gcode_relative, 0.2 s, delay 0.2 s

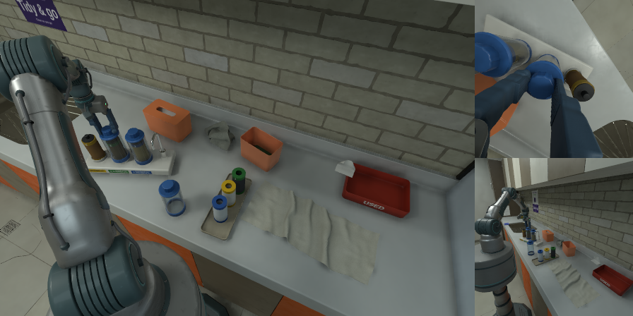R 390 566 213, 0 1 -100, -62 79 1, 40. Base. Camera 49 -263 901, 56 33 -76, 53 -85 1

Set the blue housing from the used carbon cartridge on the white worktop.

G91 G1 X-2.3 Y-3.5 Z1.1 A0.0 B0.0 C11.1 S30.8
